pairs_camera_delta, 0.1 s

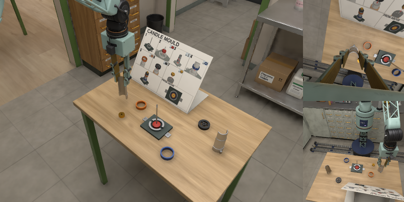R -142 -106 1174, -1 72 70, 83 40 -40, 43. Camera 897, 0 -72 -69

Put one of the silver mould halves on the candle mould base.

position x=+11 y=+7 z=-10 rotation rx=+0.1 ry=-6.6 rz=-6.3 grip=-5
